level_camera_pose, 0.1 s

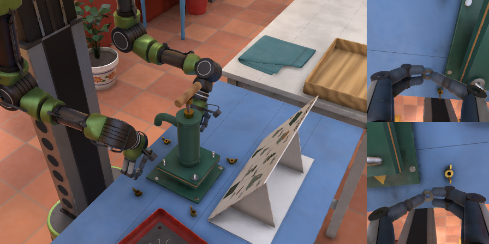R -159 930 854, 1 100 1, -55 1 -84, 11, tips 0 -14 129, 12 14 130, -12 14 130. L 35 915 1027, -1 100 0, -53 0 -85, 11, tips 0 14 129, 12 -14 130, -12 -15 131. Base. Camera 1737, -1 64 76, 100 1 0
R460733464501600501445501416011t500500500i500500500m500500500 L509729507499600500447500415011t500500500i500500500m500500500 B500500500

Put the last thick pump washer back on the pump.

R468726463501600503446503416000t500504498i500496498m500497498 L519725495499600500447499415000t500496498i500504498m500504498
